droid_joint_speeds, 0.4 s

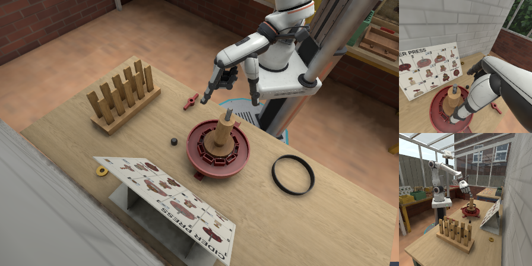R joints -52 -15 129 -52 41 88, 420 369 304, 7 41 -91, 98 -18 0, 98, tips 21 -16 175, 22 145 177, 9 62 106, -14 57 94, -30 56 85. Torso joints 480. Base. Camera 635 768 783, -17 -51 -84, -98 20 8

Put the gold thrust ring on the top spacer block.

[0.00, 0.01, 0.02, -0.02, -0.02, 0.04, 0.28, 0.000, 0.000, 0.000, 0.000, 0.000, 0.000, 0.000, 0.000, 0.000, 0.000, 0.000, 0.000, 0.000, 0.000, 0.000, 0.049, 0.000, 0.000, 0.000]
